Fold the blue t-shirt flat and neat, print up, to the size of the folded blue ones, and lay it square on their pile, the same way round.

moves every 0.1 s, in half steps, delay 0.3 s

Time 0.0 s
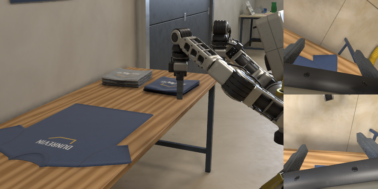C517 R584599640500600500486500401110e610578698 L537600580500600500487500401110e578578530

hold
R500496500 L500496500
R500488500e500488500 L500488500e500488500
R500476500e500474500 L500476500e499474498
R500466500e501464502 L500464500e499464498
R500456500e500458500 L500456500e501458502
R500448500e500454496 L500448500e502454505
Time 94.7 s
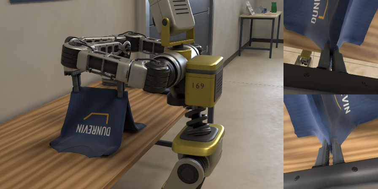C517 R426616651504600499458500409008e489565682 L478616627496600502542500591007e441559566

R502460499 L502460499
R503458501 L502460499
R502458499 L502460499
R502460499 L502460499
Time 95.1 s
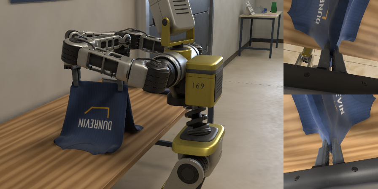C517 R426608651503600498458500409008e490562682 L478608627496600502542500591007e442555565

R502460499 L502460499
R502462499 L502462499
R502466499 L502464499
R502470499 L502468499
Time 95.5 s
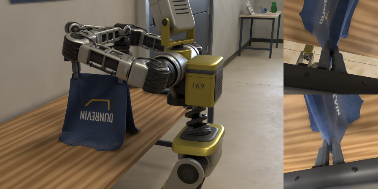C517 R427600651503600498458500409008e490558681 L478601627496600502542500591007e443551565

R502472499 L500474500
R500476500 L500478500
R500488500
hold
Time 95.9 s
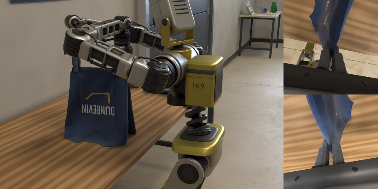C517 R427593651503600498458500409008e490554679 L478593627496600502542500591007e444547564

L500500500
hold
hold
R500496500 L500496500
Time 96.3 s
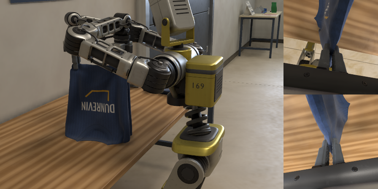C517 R427590651503600498458500409008e490553678 L478590627496600502542500591007e445546564

R501484502e502482499 L500484500e500484500
R500468500e502466499 L500468500e500468500
R500454500e499456498 L502454499e502456499
R500450500e500454496 L500450500e502454499
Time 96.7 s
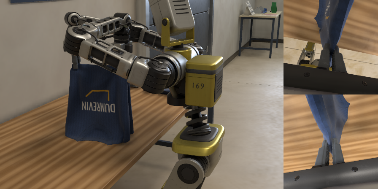C517 R427590651503600498458500409008e490553678 L478590627496600502542500591007e445546564

R500452500e501456497 L500454500e502456499
R500460500e500460500 L500460500e500460500
R500462500e498462501 L500462500e500460500
R500464500e499462503 L500462500e498462501
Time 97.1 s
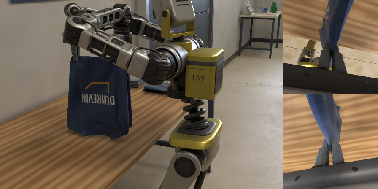C517 R427579651503600498458500409008e491544677 L478579627496600502542500591007e445538564

R500472500e500464504 L500472500e498466501
R500486500 L500488500e498480501
L500498500
hold
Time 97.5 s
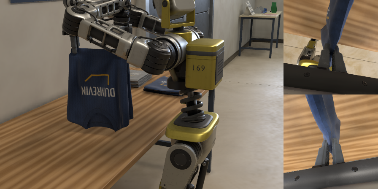C517 R427572651503600498458500409008e491535677 L478572627496600502542500591007e445529564

hold
hold
hold
R500500500
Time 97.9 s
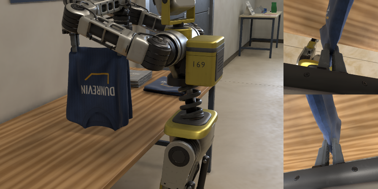C517 R427571651503600498458500409008e491533678 L478571627496600502542500591007e445526564

hold
hold
hold
hold
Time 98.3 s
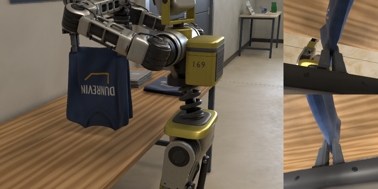C517 R427570651503600498458500409008e491533678 L478570627496600502542500591007e445526564

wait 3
R501492508496508502500 L496492495496510500500
R504486514495516502500 L489486490492518501500
R506484517493518503500 L485484487493520503500e507482490
R506484517491520504500 L484484485492520506500e511468486
R504482518492520506500 L482482484492520506500e515464484
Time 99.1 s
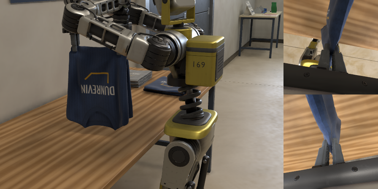C517 R427569652502600497454498411008e491533679 L478569626496600500546502589007e445526564

R505482520492522506500 L483482486492520506500e515466484
R506484519492522506500 L480482485492522506500e510476489
R508484518493522508500 L478484486491524509500e510478489
R508484518491524509500 L476486485491524509500e513474485
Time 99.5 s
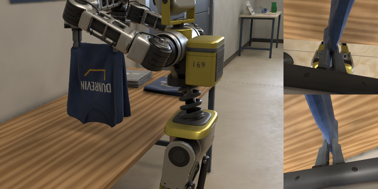C517 R428566656498600491442491419008e494532684 L474566623492600495559509581007e447521562

R511484519491526509500 L476486485493526508500e516470482
R511486519493526508500 L474486485493526508500e513474481
R512490517493526508500 L473490484492526510500e509484485
R512492517493526510500 L469492485492528510500e508486483
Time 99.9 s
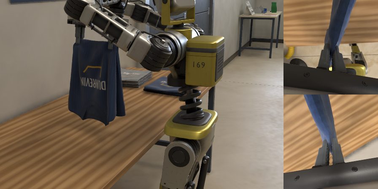C517 R430563660491599486431484430008e499531691 L470563620486599491569516570007e449516559

R513494518494528511500 L468494488494530511500e511482480
R514494518492530512500 L465494490494530511500e506488480
R516494517492530512500 L463494490494530511500
R516496515494530511500 L461496491493530514500
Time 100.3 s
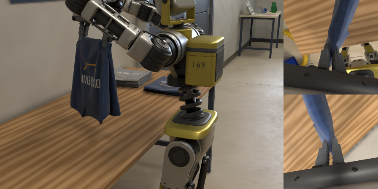C517 R433561664480597484419474448008e505532699 L463561617477597489582526551007e452511555

R515496513495530513500 L459496492494530516500
R517496512495530513500 L458496495496532515500
R518496511495532513500 L457496497498532514500
R519498509498532514500 L455496498498532514500
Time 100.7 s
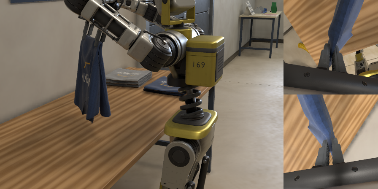C517 R436560667469594485412465466008e514532706 L456560615467594491588534533007e452510551

R520496506499532513500 L455496498498532514500
R520496504499534513500 L456496500499534513500
R521498502499534512500 L457496502501534513500
R522498499500532511500 L460498503501534513500
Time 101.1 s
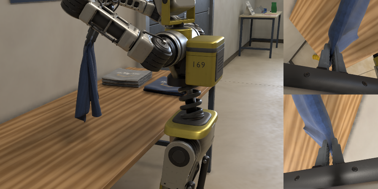C517 R440559670455589492412454491008e521533711 L445559614455589499589545508007e450513546

R523498496502534510500 L460498505500534511500
R525498491501534508500 L461498506501534508500
R526498489501532506500 L463498506501532508500
R527500486502532505500 L465500505503532507500
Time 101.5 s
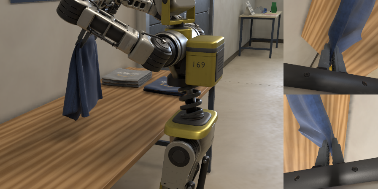C517 R444558670446584505417446512008e526532713 L436559614448585512584553487007e448516539

R528500483502534505500 L468500508502532505500
R527500481502534504500 L470500507502532504500
R524500480502532504500 L470498507502532505500
R522500477502530504500 L471498509502532505500
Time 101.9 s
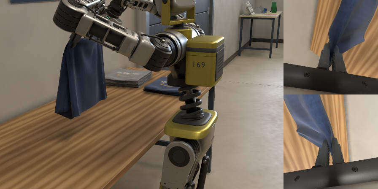C517 R450558667445581519425442531008e526528711 L428559616448582526575558468007e446522531

R521500473502530504500 L472500510502532504500
R520500471503530501500e471466460 L474500510503530501500
R517500470503530501500e477456453 L474500510503530503500
R515498469501530502500e481452449 L475498509503530503500
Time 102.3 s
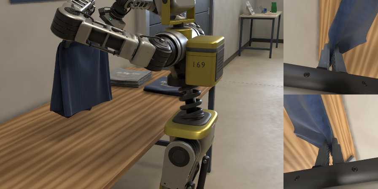C517 R455558663448580532435439545008e521523707 L422558617453580537565560454007e445527526

R515500469501530502500e484452446 L478500510502530504500
R515500469503528501500e487452442 L481500511501528502500
R512500468503526501500e488454440 L483500510501526502500
R509500467501526502500e491458441 L483498510503526501500
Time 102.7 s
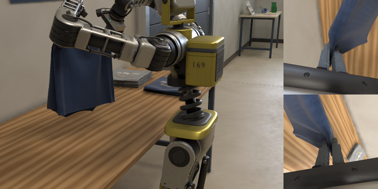C517 R459558656457578545449438559008e516515697 L416558620463578550551562441007e444532523

R509500467500526500500e494462439 L483500510503526501500
R508500468500524500500e494468439 L485500511503524501500
R506500469501522502500e492478444 L490500511501524502500
R507500471500522500500e493480446 L489500509501522502500
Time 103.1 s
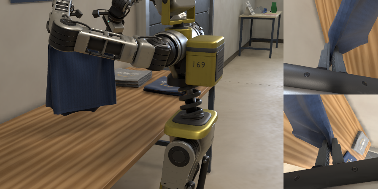C517 R461559649466577554463436567008e513505684 L412558622473577557538563433007e443535523

R505500472500522500500e497480444 L489500509501522502500
R502498471500520500500e493486450 L492498510500522500500
R503500472500518500500 L494500507500518500500
R502500484 L498500505500510500500
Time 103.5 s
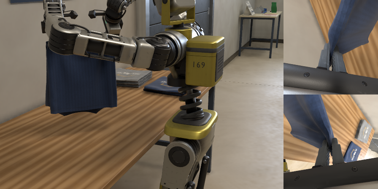C517 R463559643475577559473436572008e512499672 L410559624481577561527564428007e442538525

hold
hold
hold
hold
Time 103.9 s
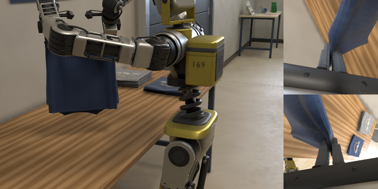C517 R463559638482577562482436575008e510498663 L408559626489577563518564425007e441540528

hold
hold
R500498500501502502500
hold
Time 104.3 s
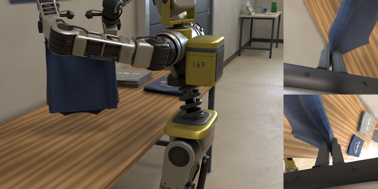C517 R463559638482577561482436575008e510498663 L408559626489577563518564425007e441540528

hold
hold
hold
hold
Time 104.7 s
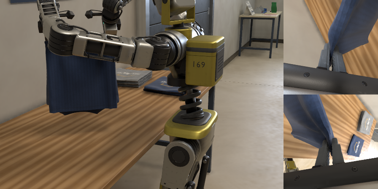C517 R463558638482576562483436575008e510498663 L408559626489577563518564425007e441540528

hold
hold
hold
hold
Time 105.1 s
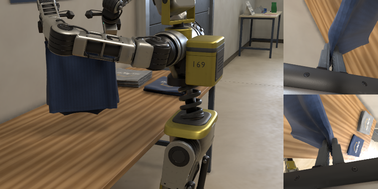C517 R463558638482576562483436575008e510498663 L408559626489577563518564425007e441539528

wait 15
B498500496
B494500488
R503500501 L500498500 B488500476
L503498501501502502500 B482501464
R504500500500500500500 L503498503 B477501454
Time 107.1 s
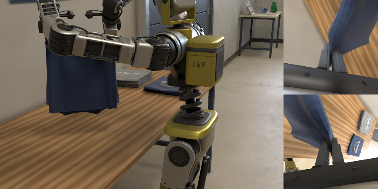C517 R464558638482576562484436575008e511498663 L409559627490577563517564425007e441540528

B473501445
R503498501 B470502437
B466502431
L502498499 B464502426
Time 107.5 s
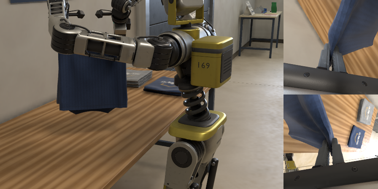C517 R477559644490577564492436576008e524498663 L421559639497576565508565424007e441540536

L502498499 B462503423
B462503422
B462503422
B463503424
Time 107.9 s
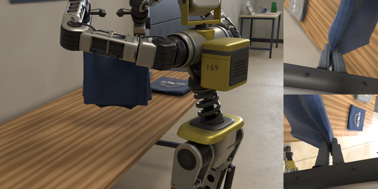C517 R503558650503577564509436576008e552497659 L447559657511576564491564424007e444540551

R500500500 B465502428
B468502434
B472502442
B476501450
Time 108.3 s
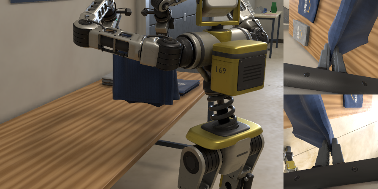C517 R532558650518577562526436572008e582497647 L479559669526576559474564428007e452540568

B480500459
R498500501 B485500470
L497500499 B491500481
R496500500 B496500491
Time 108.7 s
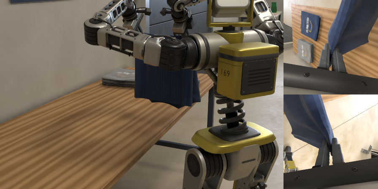C517 R552558646528577558538436567008e602497634 L503558674535576554462564433007e460540579

L496502500 B500500493
B503500484
B504500471
L503500503 B505500459
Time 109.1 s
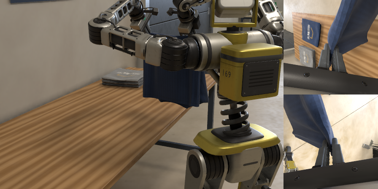C517 R558558644531576556541436565008e609498628 L510559674538576552459565436007e463540582

R503500501 B506500449
L503500501 B507500440
B507499433
B508499427
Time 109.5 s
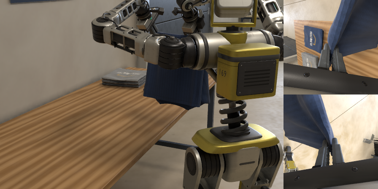C517 R566558648537576553547436560008e614498627 L521559683543576548453565440007e465540593

L502498499 B509499424
R502500499 B509500423
B509500423
B509499426
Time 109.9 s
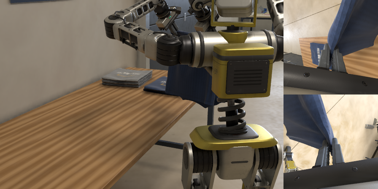C517 R582558652545577546557436551008e627498623 L545559694551576540443565449007e475540619

B508499430
B507500437
B507500444
R497498499 B506500454
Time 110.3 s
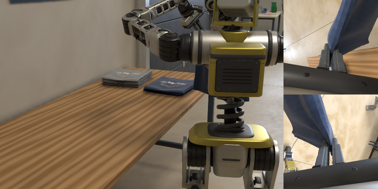C517 R606559653556577532568436535008e640498614 L581559703559576526432564465007e491540645

L498500501 B504500465
R498500501 B503500477
B501500489
L496500500 B503500497
